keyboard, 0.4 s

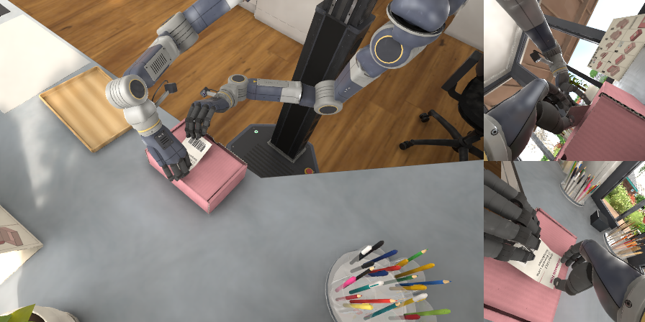R -102 711 400, 0 100 0, 77 0 -64, 35, tips 17 22 125, 21 72 125, 5 72 125, -13 73 122, -28 74 109. L -57 686 485, -25 40 -88, 52 82 23, 23, tips 17 -25 124, 21 -63 126, 3 -63 125, -12 -60 121, -28 -64 109. Base. Camera 1554, 10 86 51, 99 -11 0

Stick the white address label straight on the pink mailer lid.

R> middle -1 0 -1 L> d21 r10 w14 z3 thumb -1 0 0 index 0 0 -1 middle 1 -1 0 ring 0 -1 0
